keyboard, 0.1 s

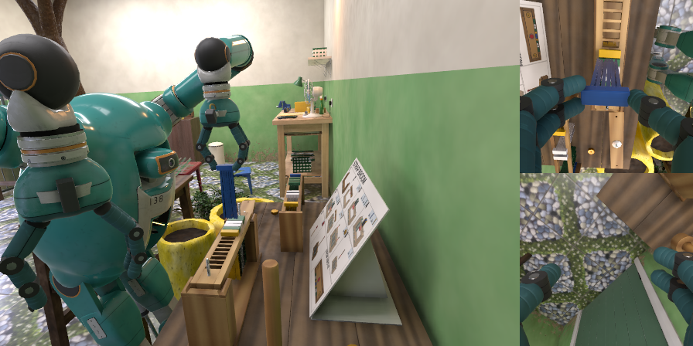R -219 211 315, 0 100 0, 81 0 59, 84, tips 0 -51 145, 12 50 147, -12 50 147. L -90 169 681, 2 100 0, -99 2 15, 37, tips 0 27 145, 12 -26 147, -12 -28 147. Base. Camera 504, -2 28 96, 100 6 0

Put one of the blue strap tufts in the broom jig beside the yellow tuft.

L> a2 f9 s6 x14
